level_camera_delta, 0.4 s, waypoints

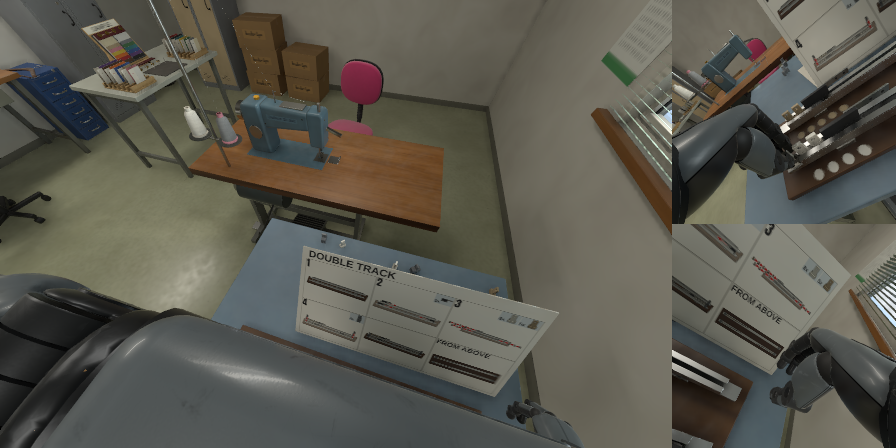R 370 615 -74, 0 100 0, 37 0 93, 29, tips 17 24 123, 26 69 125, 6 70 124, -13 40 66. L -282 681 25, 3 100 7, -25 8 -97, 2, tips 16 -36 124, 24 -54 126, 6 -55 125, -14 -43 56. Base. Camera 743, 0 81 59, 100 0 0

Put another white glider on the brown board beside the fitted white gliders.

R500500500500500500501t500500500i500500500m500500500r500500500 L500500500500500500509t500506500i501493499m500493500r500500502 B500500500
